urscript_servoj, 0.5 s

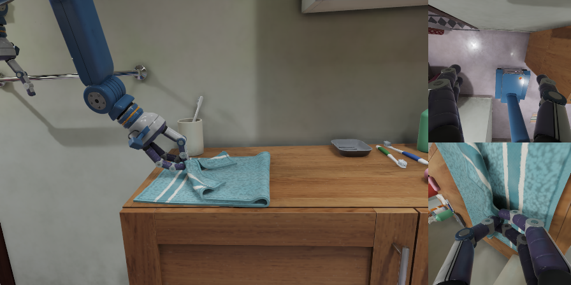R joints 121 -17 102 -64 -39 -12, 539 -296 44, 15 -66 -73, 13 75 -65, 0, tips 0 -6 145, 12 6 145, -12 -8 142. L joints 131 0 65 0 -65 90, 659 225 220, 0 0 -100, 0 -100 0, 126, tips 0 75 145, 12 -74 147, -12 -74 147. Torso joints 737. Camera -153 -452 267, 96 11 -25, 10 -99 -5
servoj([2.1188, -0.2990, 1.7807, -1.1255, -0.6724, -0.2104]) # right
rq_move(255) # right
set_thumb([0.000, -0.006, 0.145]) # right
set_index([0.012, 0.006, 0.145]) # right
set_middle([-0.012, -0.008, 0.142]) # right
servoj([2.2900, 0.0011, 1.1381, 0.0003, -1.1348, 1.5679]) # left
rq_move(0) # left
set_thumb([0.000, 0.075, 0.145]) # left
set_index([0.012, -0.074, 0.147]) # left
set_middle([-0.012, -0.074, 0.147]) # left
set_torso([0.737])

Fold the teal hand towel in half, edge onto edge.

servoj([2.1305, -0.3276, 1.7168, -0.8481, -0.6331, -0.4478]) # right
set_thumb([0.000, 0.023, 0.125]) # right
set_index([0.012, -0.016, 0.134]) # right
set_middle([-0.012, -0.021, 0.134]) # right
servoj([2.2892, 0.0010, 1.1366, 0.0004, -1.1355, 1.5680]) # left
